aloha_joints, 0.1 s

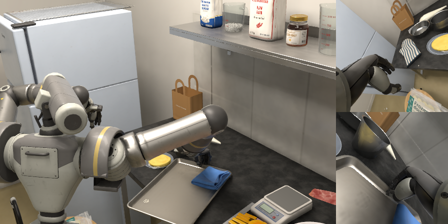R joints -38 119 21 112 26 -48 106, 618 -395 20, 14 -14 -98, 93 -32 18, 4, tips 13 31 103, 14 47 104, 4 48 105, -10 47 101, -23 45 92. L joints 121 30 -84 127 67 -101 92, 530 30 224, 2 8 -100, -100 0 -2, 37, tips 12 -15 104, 18 -64 105, 3 -64 105, -11 -65 103, -23 -66 92. Torso joints 195. Camera -757 -597 886, 89 22 -41, 21 -98 -5
[2.119, 0.523, -1.474, 2.222, 1.175, -1.763, 1.606, 0.45, 0.012, -0.015, 0.104, 0.018, -0.064, 0.105, 0.003, -0.064, 0.105, -0.011, -0.065, 0.103, -0.023, -0.066, 0.092, -0.656, 2.080, 0.370, 1.962, 0.448, -0.837, 1.848, 0.05, 0.013, 0.031, 0.103, 0.014, 0.047, 0.104, 0.004, 0.048, 0.105, -0.010, 0.047, 0.101, -0.023, 0.045, 0.092, 0.195]

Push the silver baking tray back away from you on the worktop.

[2.119, 0.521, -1.475, 2.220, 1.174, -1.763, 1.605, 0.46, 0.012, -0.015, 0.104, 0.018, -0.064, 0.105, 0.003, -0.064, 0.105, -0.011, -0.065, 0.103, -0.023, -0.065, 0.092, -0.659, 2.081, 0.368, 1.915, 0.471, -0.812, 1.837, 0.00, 0.017, 0.058, 0.090, 0.016, 0.031, 0.098, 0.004, 0.038, 0.100, -0.010, 0.044, 0.100, -0.023, 0.044, 0.091, 0.195]
